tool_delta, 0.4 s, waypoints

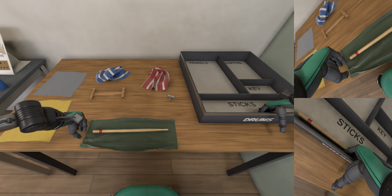R 570 485 286, 0 88 -47, 0 47 88, 96, tips 15 -12 123, 21 106 124, 4 106 125, -13 107 122, -28 104 102. L -275 461 226, 0 98 -21, 0 -21 -98, 22, tips 15 -28 124, 21 -65 126, 4 -66 125, -13 -66 122, -27 -68 109. Base. Head 0 43. Camera 538, 0 74 67, 100 0 0

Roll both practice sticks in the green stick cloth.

R500507499500500500499t500500500i500500500m500501500r500499500l500500500 L500500499500500500501t500501500i500499500m500500501r500500500 B500500500
